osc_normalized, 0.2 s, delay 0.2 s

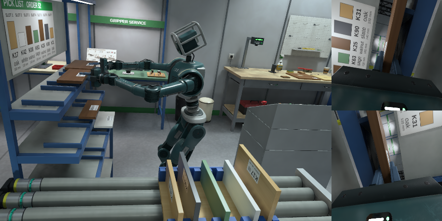R 739 -153 1194, 95 31 0, 0 0 100, 18. L 735 161 1194, 96 -27 0, 0 0 -100, 18. Base. Camera 391 1663 1580, -13 -92 -37, -99 10 8

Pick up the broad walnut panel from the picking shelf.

[-0.121, 0.001, 0.106, 0.000, 0.000, 0.000, 0.86, -0.119, 0.002, 0.087, -0.003, 0.003, 0.001, 0.86, 0.000, 0.000, 0.000]
